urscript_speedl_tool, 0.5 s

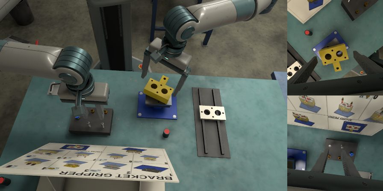R -146 637 301, 0 100 0, -100 0 5, 42. L 80 623 424, -11 99 -5, -84 -6 54, 122. Base. Camera 756, 3 86 51, 100 -3 0

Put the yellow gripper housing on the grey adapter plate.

speedl(in_tool([0.000, 0.000, 0.000, 0.00, 0.00, 0.00]), a=5) # right
rq_move(171) # right
speedl(in_tool([0.000, -0.001, 0.002, -0.01, 0.00, -0.09]), a=5) # left
rq_move(11) # left
set_base([0.000, 0.000, 0.000])
